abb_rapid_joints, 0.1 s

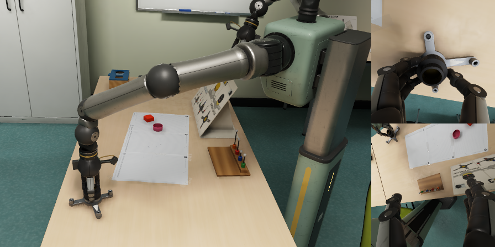R joints 118 43 -83 144 -64 19 -100, 339 -28 1143, 9 42 -90, 56 -77 -30, 126, tips 0 -75 145, 23 74 147, 0 74 147, -23 74 147. L joints 79 72 -114 60 -57 13 48, 429 668 784, 0 0 -100, -81 58 0, 54, tips 0 35 145, 23 -32 146, 0 -37 147, -23 -28 146. Torso joints 758. Base. Camera -449 1272 1610, 55 -69 -46, -76 -64 6
T_ROB_R: MoveAbsJ [117.6,43.0,-83.4,143.6,-63.5,19.1,-99.8], vmax, fine, tool0;
T_ROB_R: g_MoveTo 126.1;
T_ROB_R: Set_thumb [0.0,-75.3,145.1];
T_ROB_R: Set_index [23.0,73.6,146.7];
T_ROB_R: Set_middle [0.0,73.6,146.7];
T_ROB_R: Set_ring [-23.0,73.6,146.7];
T_ROB_L: MoveAbsJ [79.3,71.8,-114.5,60.3,-57.3,13.4,47.7], vmax, fine, tool0;
T_ROB_L: g_MoveTo 54.4;
T_ROB_L: Set_thumb [0.0,34.8,144.7];
T_ROB_L: Set_index [23.0,-31.7,145.5];
T_ROB_L: Set_middle [0.0,-37.3,147.0];
T_ROB_L: Set_ring [-23.0,-28.3,146.0];
Set_torso [757.8];
Set_base [0.0,0.0,0.0];

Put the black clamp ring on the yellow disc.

T_ROB_L: MoveAbsJ [81.5,70.9,-118.3,60.4,-56.5,14.4,21.0], vmax, fine, tool0;
T_ROB_L: g_MoveTo 39.5;
T_ROB_L: Set_thumb [0.0,25.2,143.5];
T_ROB_L: Set_index [23.0,-26.0,144.6];
T_ROB_L: Set_middle [0.0,-26.6,145.5];
T_ROB_L: Set_ring [-23.0,-28.0,146.0];
Set_base [-0.1,-0.2,0.0];
